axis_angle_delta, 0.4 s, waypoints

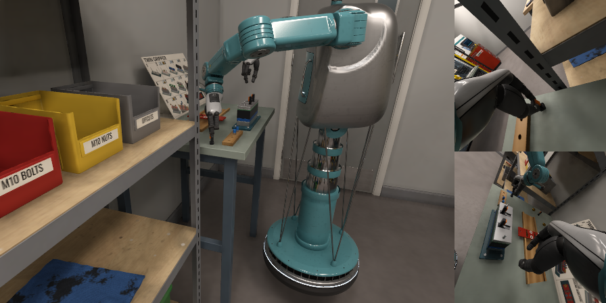R 366 -165 1020, 0 1 -100, 66 75 0, 15, tips 15 26 124, 15 68 125, 6 43 74. L 466 279 893, 0 0 -100, 31 -95 0, 0, tips 15 -35 124, 16 -57 126, 6 -44 68. Base. Camera 294 1220 1210, 11 -92 -37, -99 -13 3

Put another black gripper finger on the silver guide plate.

right gripper: 1.5; thumb: 0.0 0.1 0.0; index: 0.0 0.0 0.0; middle: 0.0 0.0 0.0
left position: -0.1 -0.2 1.6; gripper: 0.0; thumb: 0.1 -1.1 -0.3; index: 0.2 1.0 -0.3; middle: 0.0 0.0 -0.4
